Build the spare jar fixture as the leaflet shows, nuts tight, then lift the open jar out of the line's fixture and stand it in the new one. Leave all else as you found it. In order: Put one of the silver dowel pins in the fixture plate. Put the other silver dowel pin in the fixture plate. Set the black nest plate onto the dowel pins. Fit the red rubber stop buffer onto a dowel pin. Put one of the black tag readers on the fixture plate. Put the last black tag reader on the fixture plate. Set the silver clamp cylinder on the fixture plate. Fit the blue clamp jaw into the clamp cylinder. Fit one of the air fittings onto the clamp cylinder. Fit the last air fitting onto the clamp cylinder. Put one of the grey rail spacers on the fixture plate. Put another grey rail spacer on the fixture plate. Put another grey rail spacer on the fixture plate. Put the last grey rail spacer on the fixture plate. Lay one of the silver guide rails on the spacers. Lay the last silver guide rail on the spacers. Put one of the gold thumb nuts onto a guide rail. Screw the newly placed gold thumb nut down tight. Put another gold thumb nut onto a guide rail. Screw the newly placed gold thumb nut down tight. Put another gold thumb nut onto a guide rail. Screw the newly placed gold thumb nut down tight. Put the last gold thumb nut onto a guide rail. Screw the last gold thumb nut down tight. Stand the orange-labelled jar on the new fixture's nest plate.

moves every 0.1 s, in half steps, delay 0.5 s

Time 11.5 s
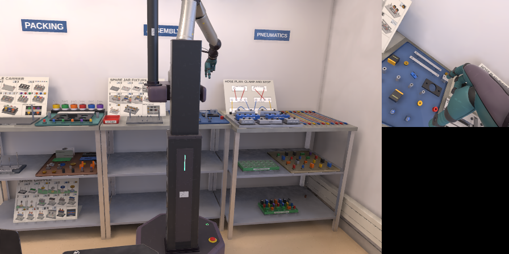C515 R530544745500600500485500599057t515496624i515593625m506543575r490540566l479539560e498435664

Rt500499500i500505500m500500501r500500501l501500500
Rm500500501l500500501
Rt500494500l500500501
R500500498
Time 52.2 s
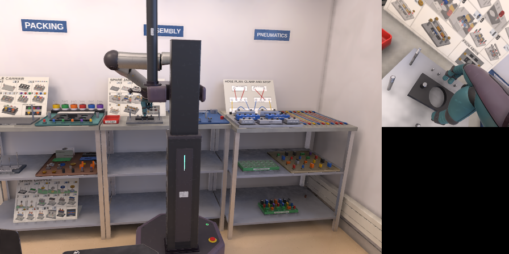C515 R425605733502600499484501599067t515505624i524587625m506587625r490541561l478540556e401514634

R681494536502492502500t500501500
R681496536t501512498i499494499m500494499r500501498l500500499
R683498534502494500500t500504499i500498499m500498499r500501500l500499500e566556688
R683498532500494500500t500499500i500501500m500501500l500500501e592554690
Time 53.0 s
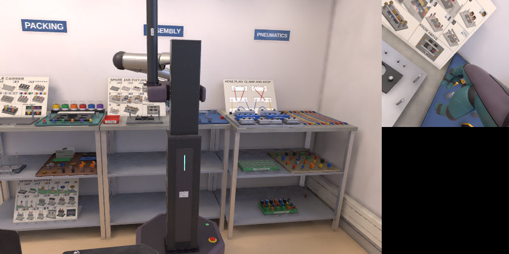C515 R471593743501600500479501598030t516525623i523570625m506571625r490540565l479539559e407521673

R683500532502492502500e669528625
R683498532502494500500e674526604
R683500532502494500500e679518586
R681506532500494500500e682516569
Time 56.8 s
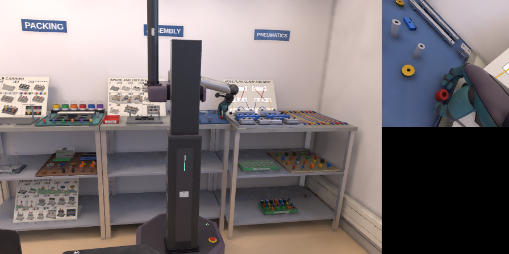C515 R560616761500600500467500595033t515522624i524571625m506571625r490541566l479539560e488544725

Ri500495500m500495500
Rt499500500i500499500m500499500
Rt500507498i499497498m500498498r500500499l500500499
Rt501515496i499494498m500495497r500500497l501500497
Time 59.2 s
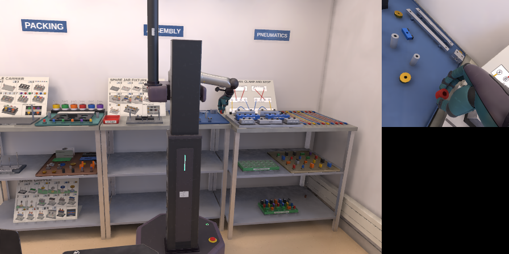C515 R557601760500600500468500595015t516531624i523561625m506561625r490542556l478542551e481536727

R328498459498508500500e331482403
R330500460500508500500e339476388
R330500460500506500500t499516495e346474371
R330500460500506502500e355472354
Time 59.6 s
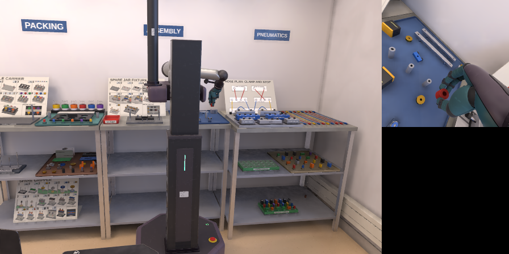C515 R535592756500600501471499596015t516531624i523561625m506561625r490543556l478542551e456532721

R332498460500506502500e367464340
R332500460498506500500e381462324
R332498460500506500500e401456315
R332500460500506500500e418452309
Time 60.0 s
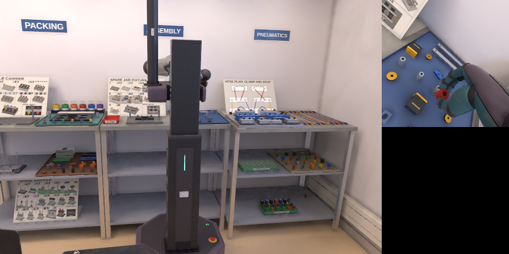C515 R507592750500600500475500597015t516531624i523561625m506561625r490543556l478542551e429528705

R332498460500508500500
R330500460500508500500
R336506463500506500500e479448333
R361532466500504500500
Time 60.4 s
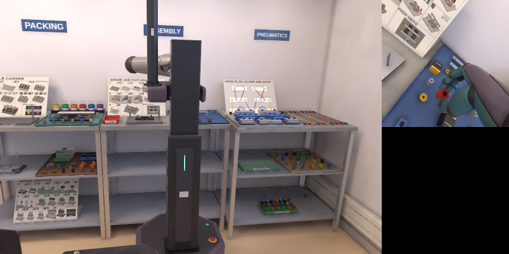C515 R480592744500600500479500598015t515531624i523561625m506561625r490543556l478542551e409523678

R396556476
R438566484t499513496i500493498m500493497
R469558491t499510497i500494498m500495498
R490538496
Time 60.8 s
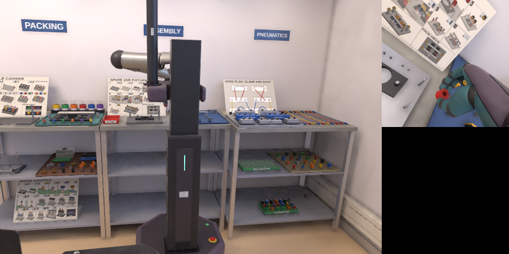C515 R453592739500600500483500599015t515531624i523561625m506561625r490543556l478542551e401514649

Rt499511497
R502506498i499495499
hold
hold
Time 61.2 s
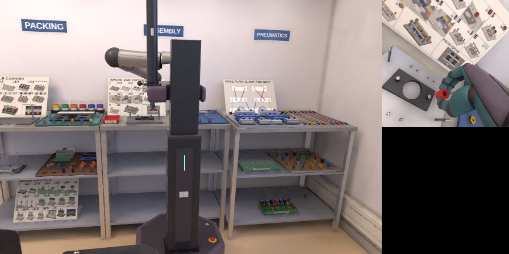C515 R436600735500600500484500599015t515531624i524561625m506561625r490543556l478542551e401516639

Rt502512497
hold
hold
R504498499
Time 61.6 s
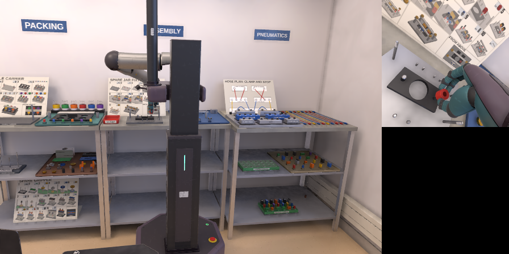C515 R435603735500600500484500599016t514530624i524561625m506562625r490543556l478542551e401518639

hold
hold
hold
Rt502513496i498494498m500493497
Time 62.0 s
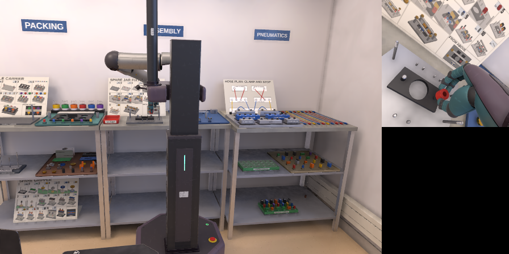C515 R435603735500600500484500599016t514530624i524561625m506562625r490543556l478542551e401518639

R502504498502502502500
R502508498504502503500i499493498
R503510496t501514496
R502512498504500503500
R502512498
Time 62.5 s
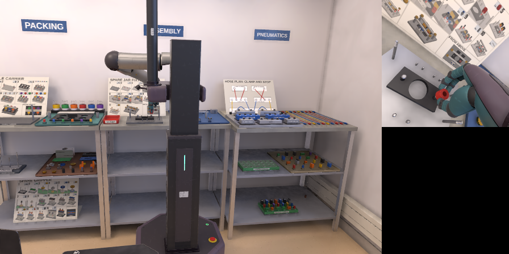C515 R436603735500600500484500599016t515530624i524561625m506562625r490543556l478542551e401518639

R502512498i498492497m500493497
R502512498t501515495
R502512498m499492497
R502512498t501516495
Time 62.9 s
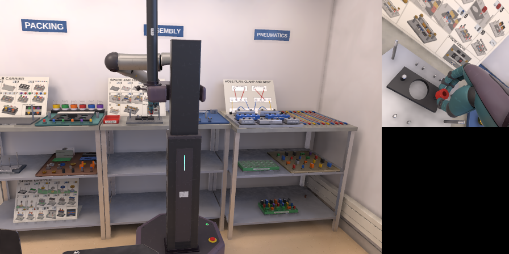C515 R436605735499600501485499599016t515531624i524561625m506562625r490543556l478542551e401521638

R502512498
R502512498t501516495
R502512500t501517495i499491497
hold
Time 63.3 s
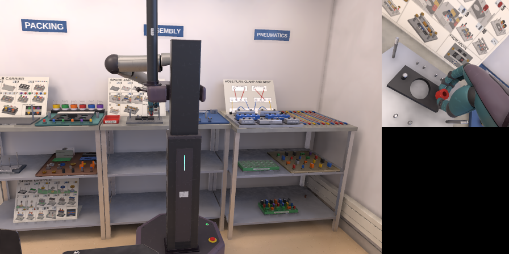C515 R436607735499600502485498599015t515531624i524561625m506561625r490543556l478542551e401523638

hold
hold
R502500498t501511497i498494498m500495498
hold
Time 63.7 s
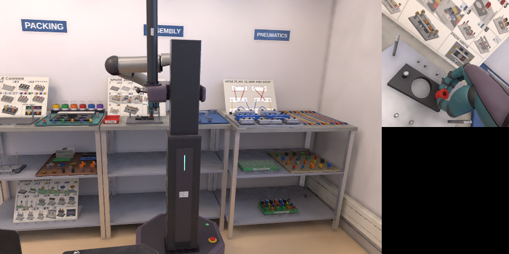C515 R436609735499600502485498599015t515531624i524561625m506561625r490543556l478542551e401525638

hold
R502498498t500506498i500497499m500497499
R502496498t499500500i501500500m500499500
Rt500498500i501502500m500502500
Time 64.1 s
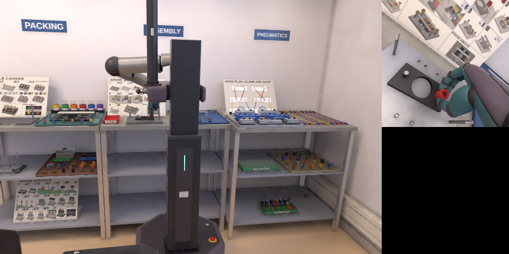C515 R436610735499600502485498599016t515530624i524561625m506561625r490543556l478542551e401525638

R502494500t500497500i500504500m500504500
R502484498t500493500i500509500m500509500r500499502l500499501
R504470499t500499500i500503500m500503500r500497503
R508438499t500489500i500512500m500512500r500498506l501498505
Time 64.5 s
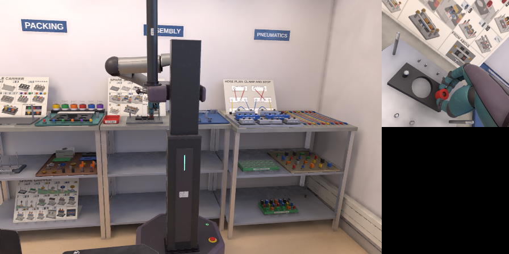C515 R436610735499600502485498599018t516529624i524562625m506562625r490543556l478542551e401525638

R520414501500504500500t500488500i499514500m500514500l501499503
R554414506500520500500r500500503l501499506
R591432512500542500500m501506500r500500502
R619458516498562500500r500500502l500499504
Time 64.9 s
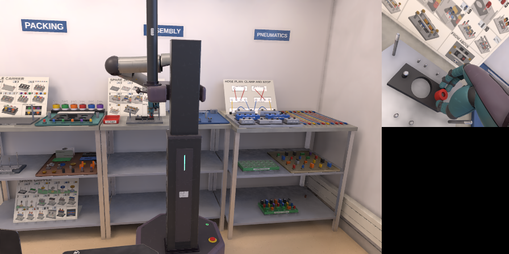C515 R436608735499600502485498599030t515524624i524569625m506569625r490541557l478541552e401524638

R633478516498576500500t500499500r500500502
R637490517498584500500r500500502
R639496517500588500500r500500502
R639498517500588500500e550402623
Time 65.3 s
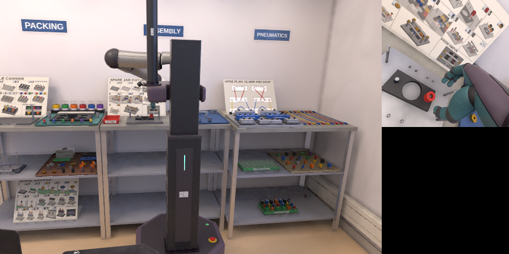C515 R442596736499600502493498600054t515512624i523582625m506582625r490540562l479540558e401512640

R637500515498586500500e577382641
R623500517500578500500e583396632
R606498518500566500500e552458595
R595498517502560498500e514532557
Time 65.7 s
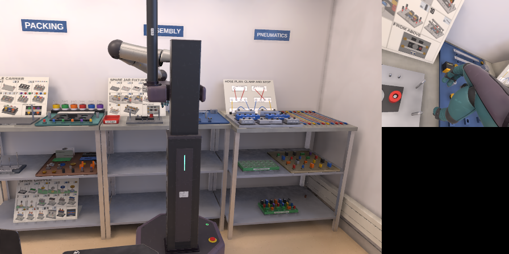C515 R463593738499600501536499593056t515511624i523582625m507582625r490540565l478539560e404500654

R601506514500564498500e487598545
R616514512498574498500e484636552
R620532512498580498500e500654567
R611550513498582498500
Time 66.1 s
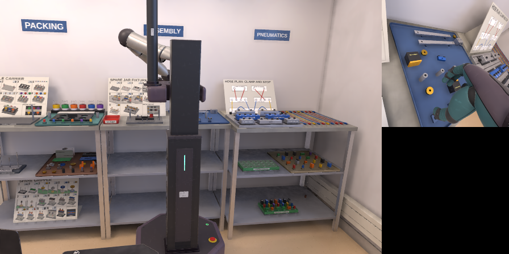C515 R483593741499600501573500569056t515511624i523582625m507582625r490540566l478539560e415486674

R584558509498564498500
R552554504500540500500
R527538498500520500500
hold
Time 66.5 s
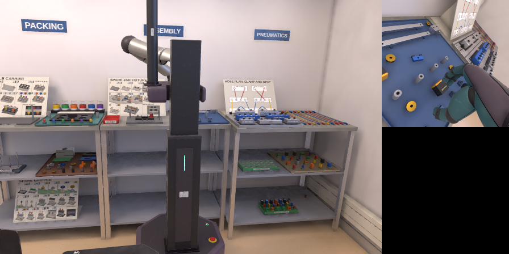C515 R499595744499600500593500537056t515511624i523582625m507582625r490540566l478539560e413503683

hold
R502502498
hold
hold
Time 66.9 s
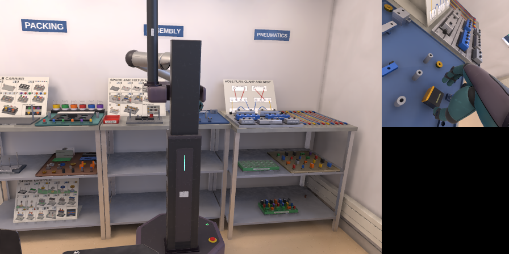C515 R510604745500600500599500510056t515511624i523582625m507582625r490540566l478539560e417518691

R500506500
R500514500
R500530500500502500500
R500540500
R500540500e502536500
R500534498e502528500
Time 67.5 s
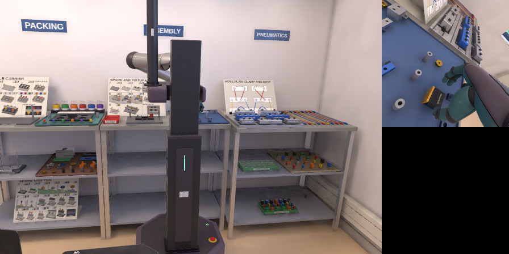C515 R510605745500600500600500509056t515511624i523582625m507582625r490540566l478539560e417519692

Re502518500
R502510498
hold
Rt500505500i500495500m500495500
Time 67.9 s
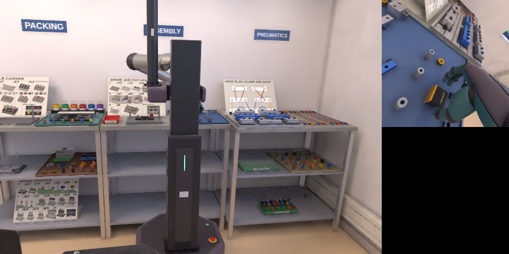C515 R510610745500600500600500508056t515511624i523582625m507582625r490540566l478539560e417523692

R502500498
Rt500505500i500495500m500495500
Rt500504500i500495500m500495500
R502500498t500504500i500495500m500495500
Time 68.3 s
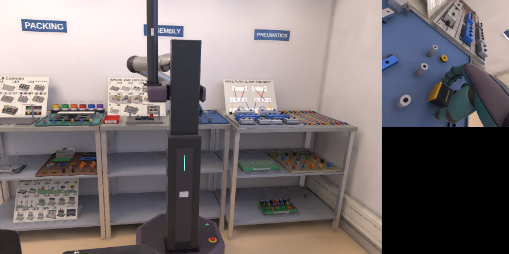C515 R509613745500600500600500508056t515511624i523582625m507582625r490540566l478539560e418525692

Rt500504500i500495500m500495500
Rt500504500i500495500m500495500
Rt500504500i500495500m500499500
Rt500506499i500497499m500497499
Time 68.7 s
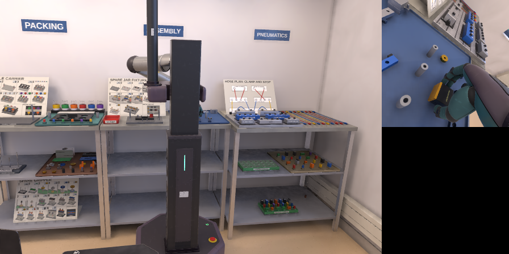C515 R509613745500600500600500508045t515516624i523577625m507577625r490540566l478539560e418525692

Rt501514497i500494498m499494497r500500497l501500497
Rt501520495i499491498m499491497
Rr500500497
R502500498t501520495i499490498m500490497r500500497l501501497
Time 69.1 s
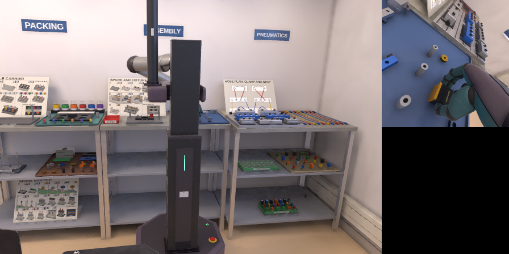C515 R510613745500600500600500508037t515520625i523572626m507572626r490540566l478539560e418525692

Rr500500497
Rr500500497l500500498
R502498498r500500497l500500498
hold
hold
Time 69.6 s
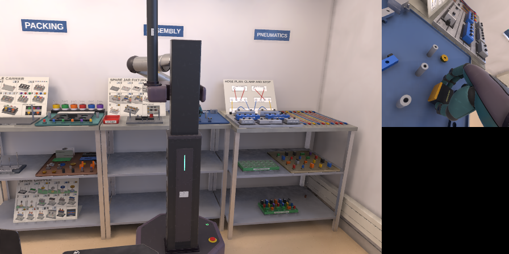C515 R509613745500600500600500508035t515522624i523572625m506572625r490540563l479539557e418525692

R502484498r499501498l500501498
R502464498
R498430498
R494404499502498500500t502519495r500502499l500501499e485442479
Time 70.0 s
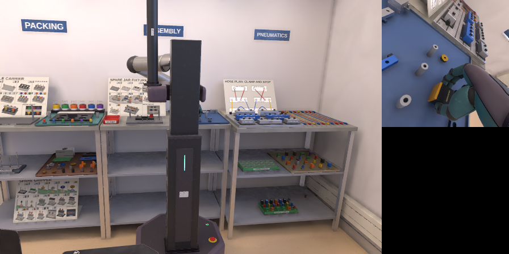C515 R509613745500600500600500508035t515522624i524571625m507572625r491540559l479540553e418525692

R482400499500480500500e481426469
R470410499500460500500e483408463
R456432499500436502500e492380462
R445450500500424502500e513348470
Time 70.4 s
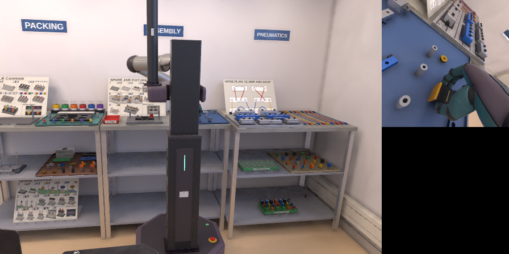C515 R510610745500600500600500508035t515522624i524571625m507572625r490541557l479541551e417522692

R448466498500426500500e537344485
R454478497500436498500e555350496
R460484496500446498500e555382500
R462490496500448500500e516446486
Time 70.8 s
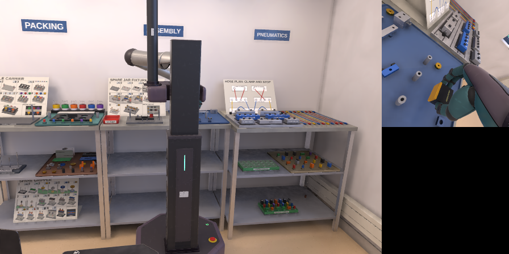C515 R506596746500600500598500521035t515522624i524571625m507572625r490542556l478541551e415508687

R452492495500438500500e467524465
R440494497500422500500e435582449
R429492503502410498500
R426492507504406499500
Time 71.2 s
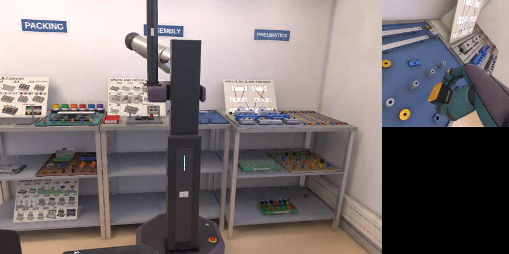C515 R497591746499600500583501556035t515522624i524571625m507571625r490542556l478541551e421484685

R424494505504404501500
R425496503504404503500
R425498501502404502500
R425498501502406502500
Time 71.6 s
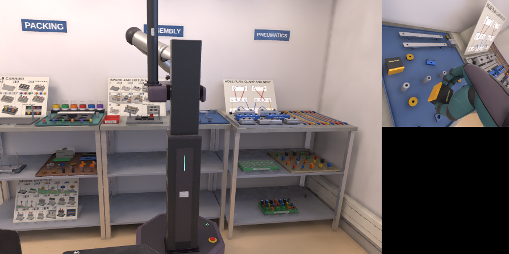C515 R489590745499600498559502581035t516522624i524571625m507571625r490542556l478541551e415491679

R425498501500406502500
R425498499500406502500e508530526
R425498499500406502500e508528526
R426500497500406502500e507526523
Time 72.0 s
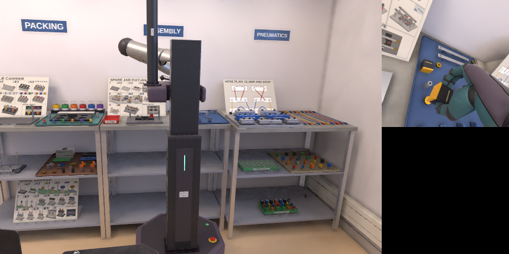C515 R477589746500600500511500599035t516522624i524571625m507571625r490542556l478541551e409503675

R426500497500406502500e509522524
R425500499500406502500e512522526
R427498499500406502500e510522524
R427498499498406502500e507522519
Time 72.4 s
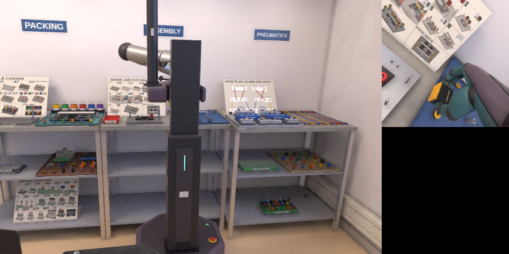C515 R465589746500600500461500592035t516522624i524571625m507571625r490542556l478541551e410508678

R428500497498406500500e506524515
R426502497498406500500e511510520
R427510499498412502500e509498518
R431524500500424502500e513486520
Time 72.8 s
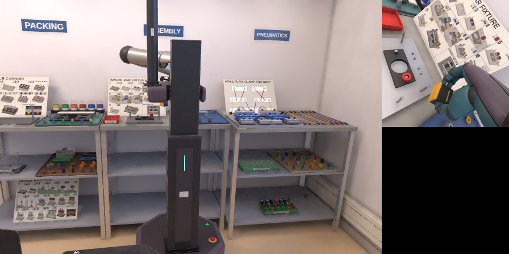C515 R452589746500600501420500561035t516522624i524571625m507571625r490542556l478541551e411512681

R443554499500448502500e509506518
R458578500i498489498r500501500e506530513
R476580498
R488568496
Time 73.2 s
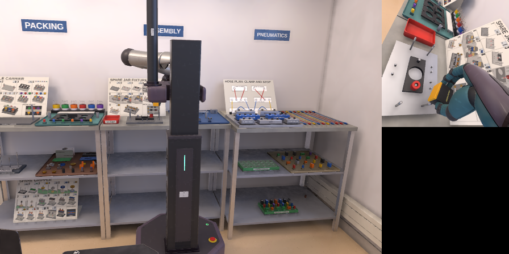C515 R440590746501600500401501513035t516522624i524571625m507571625r490542556l478541551e412514684

R496540497
hold
R502506498
hold
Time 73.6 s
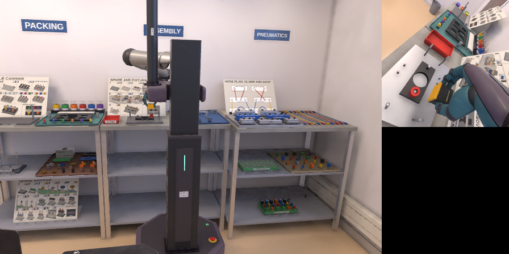C515 R431598747500600500401500485035t516522624i523571625m507571625r490543556l478541551e413517686

hold
hold
hold
R502502500498498502500
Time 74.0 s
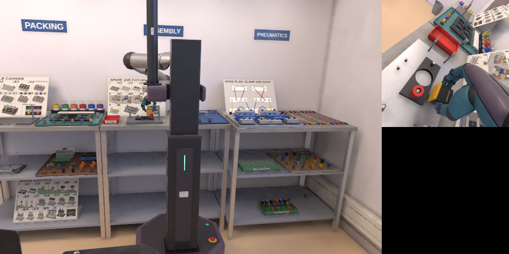C515 R430605747500600500401500484035t516522624i523571625m506571625r490543556l478541551e414519687

R502506502496498501500
R502510502496498501500
R504510501
R502510498
R502510498
R502510498
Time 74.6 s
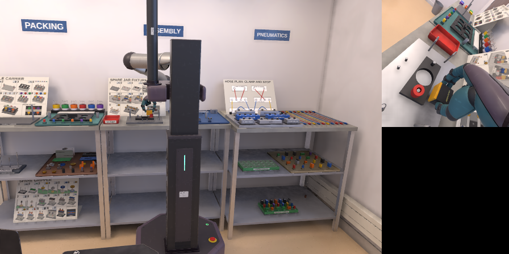C515 R430606747500600500401500484035t516522624i523571625m506571625r490543556l478541551e414520688

R502512498
R502510498
R502510498
hold
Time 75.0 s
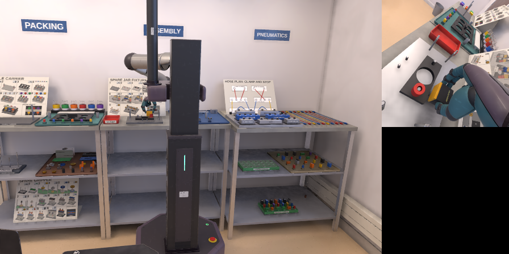C515 R430608747499600498401499483035t516522624i523571625m506571625r490543556l478541551e415521689

hold
hold
Rt501518496m500491498
Rt500509498i500495499m500496499
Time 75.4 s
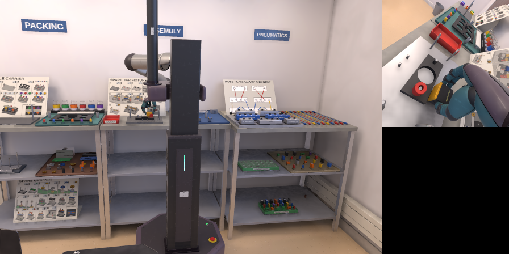C515 R430610747499600498401499483035t516522624i523571625m506571625r490543556l478541551e415522689

Rt500499500i500501500m500501500
R502496498t500498500i500502500m500502500
R502494498t500496500i499504500m500504500
R502484498t500493500i500508500m500507500r500499502l500499502
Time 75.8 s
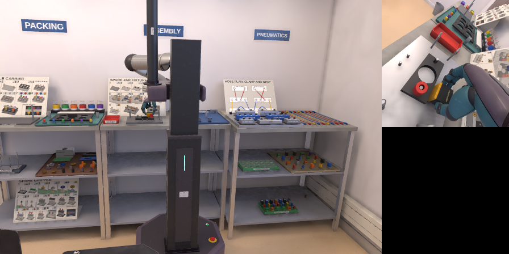C515 R430610747499600498401499483035t516521624i523571625m507571625r490543556l478541551e415522689

R502472498t500497500i500503500m500503500r500497503l500499503e495492493
R504442501t500495500i501506500m500506500r500498506e493476493
R509416505500502500500r500500504l501499505
R529412519500514500500r500500503
R552426532498530500500r500500502l500500503e515460521
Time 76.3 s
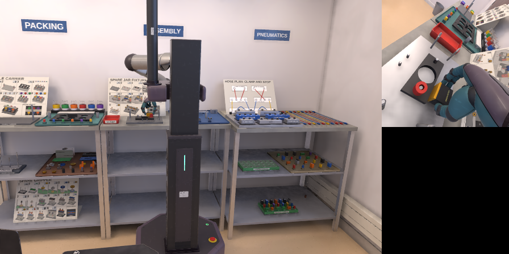C515 R430610747499600498401499483044t516517624i523576626m507576625r490543556l478541551e415522689

R572452544498552500500r500500502l500500502e520470527
R580472549500568500500r500500502l500500502e524476530
R583486551500578498500r500500502e522482528
R583494551500582498500r500500502e519484523
